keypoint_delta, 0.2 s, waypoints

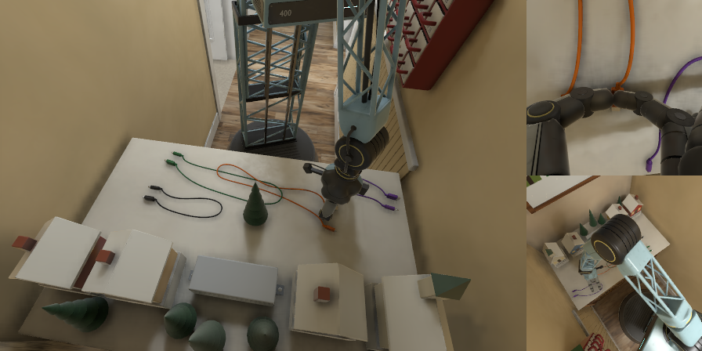R 212 662 329, 0 100 0, 45 0 89, 0, tips 0 -13 158, 30 123 159, 0 8 160, -30 119 162. Base. Camera 676, 2 84 54, 100 -2 0

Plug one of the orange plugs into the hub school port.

R500501501499501500499501500t500501500i500500500m500499500r500503497 B500500500
